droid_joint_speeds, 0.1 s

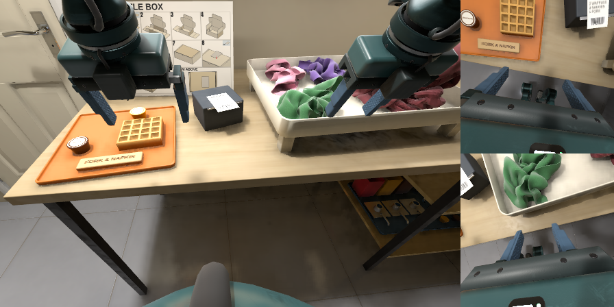R joints 113 61 -79 123 -85 99 -117, 410 -236 164, 41 -1 -91, 0 -100 1, 58. L joints 140 34 -111 113 -66 78 -107, 411 109 165, 31 0 -95, 0 -100 0, 110. Torso joints 255. Base. Head -4 42. Camera 112 -6 340, 74 -5 -67, -7 -100 0

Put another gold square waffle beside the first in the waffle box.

[0.00, -0.03, 0.00, -0.01, 0.00, 0.01, 0.01, 0.48, 0.00, 0.02, -0.01, 0.01, -0.01, 0.00, -0.01, 0.00, 0.000, 0.000, 0.144, 0.00, 0.00, 0.00]
